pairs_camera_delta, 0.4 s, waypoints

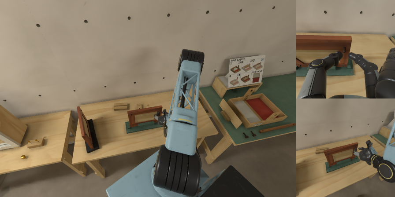R 113 127 1179, -14 -34 93, 99 -12 11, 15, tips 0 -20 176, 30 125 157, 0 18 178, -30 123 158. Camera 1178, 0 -67 -74

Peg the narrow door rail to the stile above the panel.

position x=+19 y=+4 z=-3 grip=-1 thumb thumb_x=+0 thumb_y=-1 thumb_z=+0 index index_x=+0 index_y=+1 index_z=+0 middle middle_x=+0 middle_y=+0 middle_z=+0 ring ring_x=+0 ring_y=+2 ring_z=-2
